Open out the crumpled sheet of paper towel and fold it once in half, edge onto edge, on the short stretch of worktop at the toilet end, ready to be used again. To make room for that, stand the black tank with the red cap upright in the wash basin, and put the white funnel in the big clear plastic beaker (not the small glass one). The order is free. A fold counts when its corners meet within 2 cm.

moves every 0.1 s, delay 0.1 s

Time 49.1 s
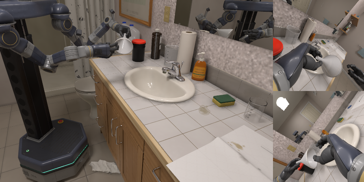C529 R471570515542500591591500458034t515522625i524571625m506572625r490540566l478539559e372608524 L487571571503534406400501497006t515464624i525441626m506445625r490457556l478459551e404613620

R498475500e502477501 L498475500e503477502
R499479499e501479500 L499478499e501479500
R499481499e499480500 L499480499e500480499
R499480499e499480500 L498480499e500480499
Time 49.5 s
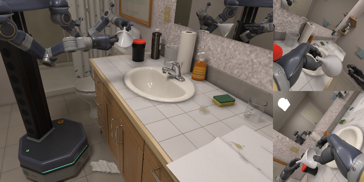C529 R471560515542500591591500458034t515522625i524571625m506572625r490540566l478539559e373598525 L486560571504534406400501496006t515464624i525441626m506445625r490457556l478459551e405603620

R498480499e500480500 L498480500e500480500
R498480499e500480500 L498479500t503485495i497512495e501480500
R499480500e500480500 L499479499e501480500
R499482500e499481499 L499482499e499481499
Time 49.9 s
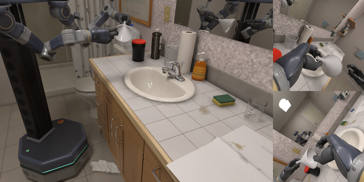C529 R471551515542500591591500458034t515522625i524571625m506572625r490540566l478539559e373590525 L486552571504534406400501496006t515464624i524441625m506445625r490457556l478459551e405594620

R499489499e497486499 L499489499e497486497
hold
hold
hold
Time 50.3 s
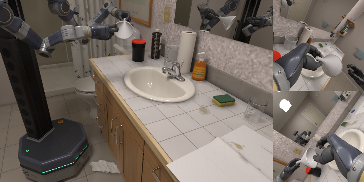C529 R471547515542500591591500458034t515522625i524571625m506572625r490540566l478539559e372584524 L486548571503534406400501497006t515464624i524441625m506446625r490457556l478459551e404588619

L498498500
hold
L499498498499500500500
L501499494495500500500
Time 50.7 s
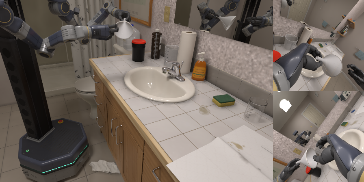C529 R471547515542500591591500458034t515522625i524571625m506572625r490540566l478539559e372584524 L486548571504534406400501496006t515464624i524441625m506446625r490457556l478459551e404588620

L502500489491500500500
L504500484488500500500
L505500481485500500500
L505500482484500500500
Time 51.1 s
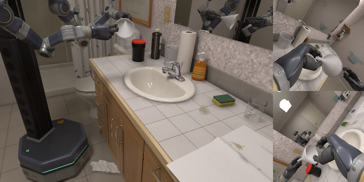C529 R471547515542500591591500458034t515522625i524571625m506572625r490540566l478539559e372584524 L488548566503520402400500497006t515464624i524441625m506446625r490457556l478459551e403592615

L504500484487499500500
R498499500 L503500488490499500500
L501499492493500500500
hold
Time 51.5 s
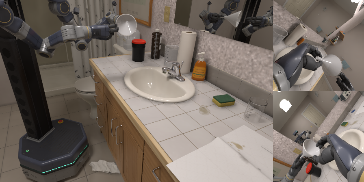C529 R471547515542500591591500458034t515522625i524571625m506572625r490540566l478539559e372584524 L491547560504501400400500496006t515464624i524441625m506445625r490457556l478459551e401597607

hold
hold
R501499510501502500500t500502500m500499500
R505499520501503500500t501510498i500496499m500496499r500500499
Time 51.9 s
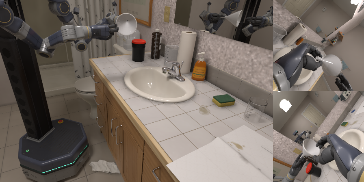C529 R472547515543500590590500457034t515522625i524571625m506572625r490540566l478539559e372584524 L491547559504500400400499496006t515464624i524441625m506446625r490457556l478459551e401597606

R507499525501503501500t500503500i500497500m500497500r499500500
R508499525501503501500t501509498i500496499m500496499r500500499
R508499521t500497501i500500501m500500501r500500501
R507499515
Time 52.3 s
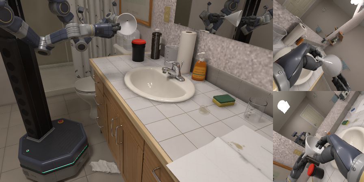C529 R475547527547499589589501453022t515530623i524567625m506568625r490540566l478539559e367582529 L491547559504500400400500496006t515464624i524441625m506446625r490457556l478459551e401597606

R504499508
hold
Lt504485495i497513495m500502499
Rt500505500i500494500m500495500
